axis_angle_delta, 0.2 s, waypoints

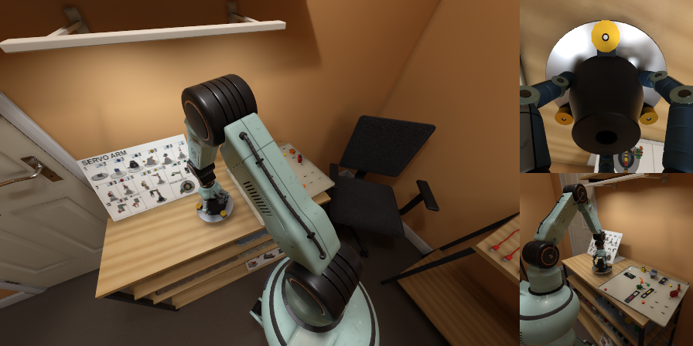R 471 -32 861, 1 0 -100, 59 81 0, 88, tips 0 -51 146, 45 25 146, -46 27 147. Base. Head -48 48. Camera 24 151 1553, 45 -50 -74, -74 -67 0

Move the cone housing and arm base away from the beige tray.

position: 0.2 1.4 0.5; rotation: 0.00 0.00 1.00 8.5; gripper: 7.4; thumb: 0.0 3.1 -0.7; index: -4.1 -2.3 -1.5; middle: 4.1 -2.3 -1.4
base: 0.0 0.0 0.0
